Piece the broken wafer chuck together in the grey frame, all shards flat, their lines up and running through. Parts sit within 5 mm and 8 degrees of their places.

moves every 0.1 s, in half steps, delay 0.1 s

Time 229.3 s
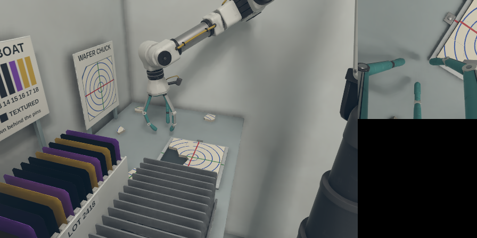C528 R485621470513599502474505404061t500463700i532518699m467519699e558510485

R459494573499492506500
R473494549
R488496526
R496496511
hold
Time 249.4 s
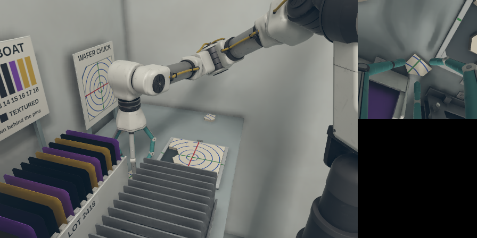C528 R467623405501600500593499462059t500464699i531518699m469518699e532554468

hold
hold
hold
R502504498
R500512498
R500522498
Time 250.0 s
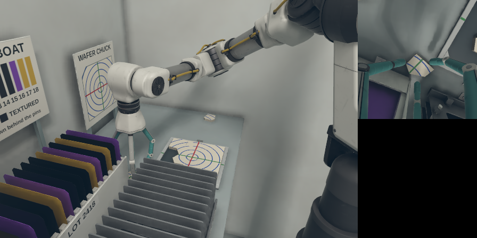C528 R466624405500600500593500463059t500464699i531518699m469518699e532555467

R500526498
R502524500
R502518500
hold
hold
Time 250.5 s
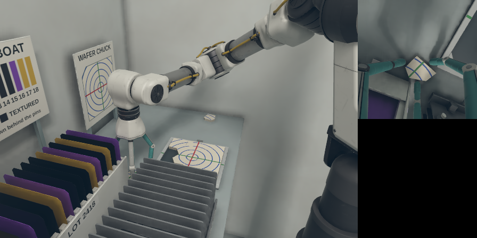C528 R466629405500600500593500463059t500464699i531518699m469518699e533556467

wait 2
Rt500504500i496498500m504498500
hold
Rt500504500m504498500
Rt500504500i496498500m504498500
Rt500504500m504498500
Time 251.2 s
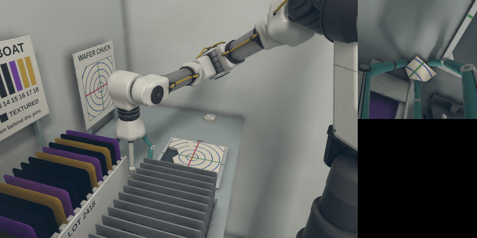C528 R466629405500600500593500463051t500468699i528516699m472516699e533557466

Rt500504500i496498500m504498500
Rt500501500i499500500m501499500
Rt500505499i493496498m508496498
Rt500510497i486492496m514492495
Rt500514496i482490495m518489494
R502488500
R504472499t500512497
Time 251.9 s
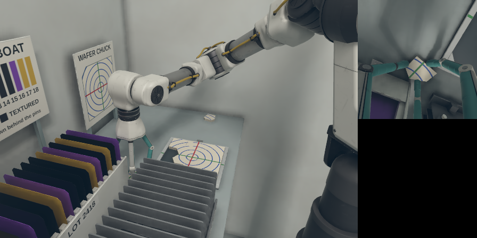C528 R466629405500600500593500463043t500473699i525514699m476514699e533557466

R514456514498502500500
R539448538498506500500
R551454553500528500500
R548468549500562500500
R536484535500592500500
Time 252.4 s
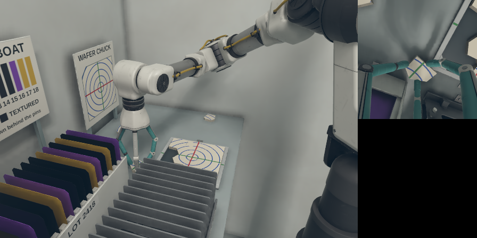C528 R470622409500600500591500458043t500473698i525514699m476514699e536550473

R524492524500612500500e533494519
R521496519500620500500e532506511
R521496519502622500500e532510509
R521496519502624500500e532512507
R521498519502624500500e533514505
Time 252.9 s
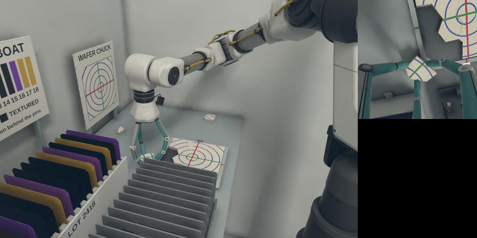C528 R475621415499600500541500409043t500473698i525514699m476514699e543548477

R519498519502624500500e533518503
R519498519500624500500i482492495e535520500
R519498519500624500500e538526498
R521498519500624500500e539532494
R521498519502624500500e541538489
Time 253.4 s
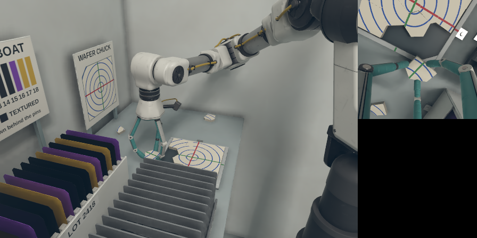C528 R478621419500600500467500406043t500473698i524514699m476514699e550552477

R521496519502624500500e538526494
R519496519502624500500e533512501
R519496519502624502500m518491495e530498509
R519498519502624502500e528494512
R521498519500624500500e533506505
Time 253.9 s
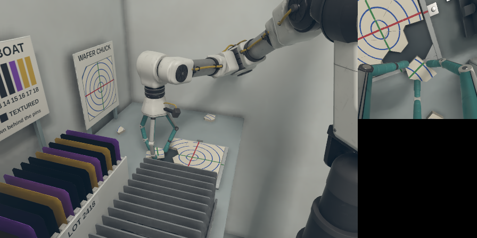C528 R482621423500600501407501463043t500473698i524514699m475514699e556556476

R519498519500624500500e532500507
R521500517500624500500e533506503
R519500519502624500500e530494509
R521500519500624500500e533504503
R519500519500624502500e532498507
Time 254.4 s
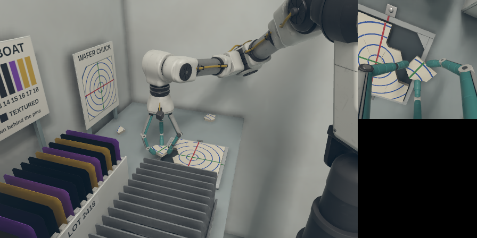C528 R486621427501600500415501553043t500473698i524514699m476514699e562557477

R519504517500624502500e534510499
R516506514502616500500e527500504
R512510510502604500500e522508496
R507510505502584500500e517514493
R504510501500560500500
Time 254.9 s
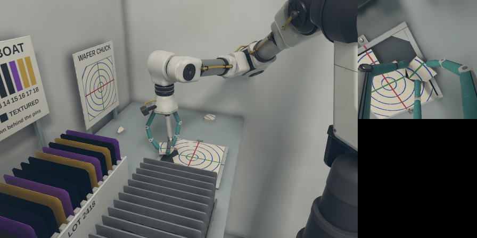C528 R489622431501600500480500598043t500473698i524514699m476514699e567558477

R504506499500538500500
hold
R502500500
hold
hold
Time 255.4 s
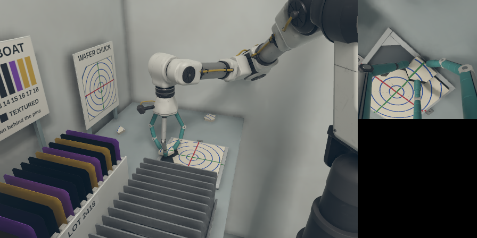C528 R490624431501600500508500600043t500473698i524514699m476514699e569561476

hold
R501504496500502502500
R503510495
R503514495500502502500
R504514497500502502500
Rt500510498i482493495
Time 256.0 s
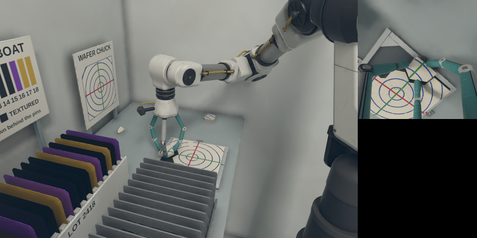C528 R490626431500600500509500600043t500473698i524514699m476514699e569561475

hold
R502500498
hold
hold
hold
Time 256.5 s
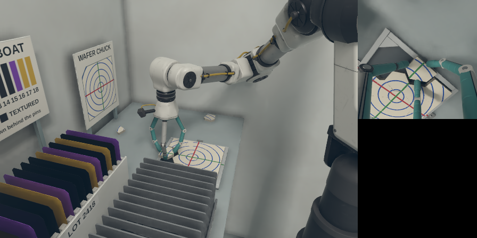C528 R490627431500600500510500600043t500473699i524515699m475514699e570562475

Rt500505499i491496498m510495498
Rt500500499i500500501m500500501
Rt500499500i501500500m499500500
Rt500499500i501501500m499501500
Rt500498500i501501499m499501499
Rt500497500i502502499m498501499
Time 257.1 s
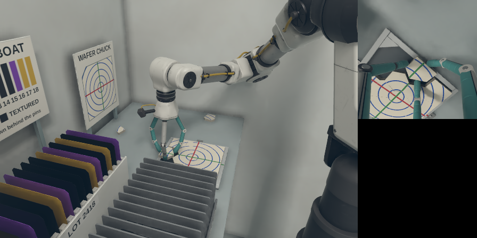C528 R490627431500600500510500600047t500471699i526515699m473515700e570562475

Rt500498500i502501500
Rt500498500
R502498498504504497500t500498501i501500501
R500496498511514490500
R497496496516520483500i501500500e440500492
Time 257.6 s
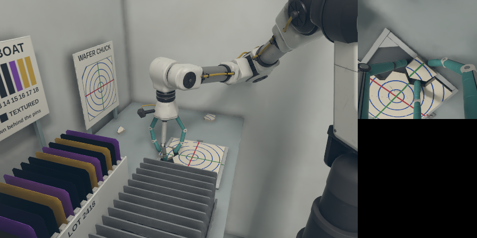C528 R490627431501600501511499599053t500467699i528517699m471516699e570562475

R493494495519526477500m499500501e420488497
R498494498517522479500e428476504
R502494502512516486500e451468512
R513496504e481464521
R519496505e500460526
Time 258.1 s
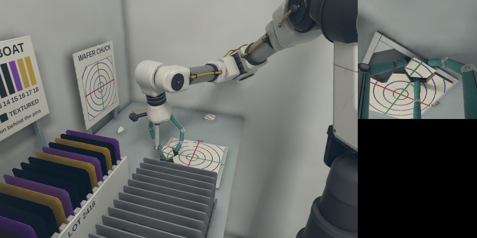C528 R490627432514599510524487596054t500467699i529517699m470516700e557560474

R525498506e510462527
R523496506
R521496505
R517498503
hold
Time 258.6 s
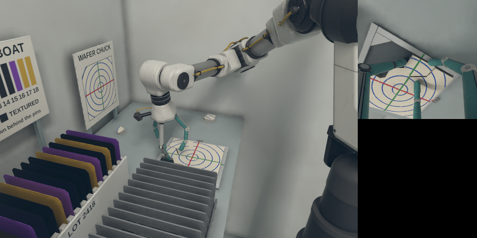C528 R494626433514598511524486596054t500467699i529517699m470516700e558554478

R506498499
hold
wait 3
R498484498t500499500i501500501m499501500
R488472498500498502500
R458464501499494504500t500499500
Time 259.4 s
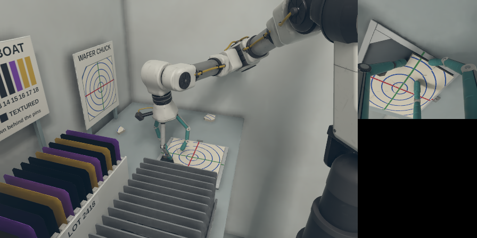C528 R495626433514598510524486596055t500466700i530517699m470517700e559553479

R424464506495492505500
R397474513493490505500
R379484518493488507500i500500499
R374492520493488509500
R372494521493486509500
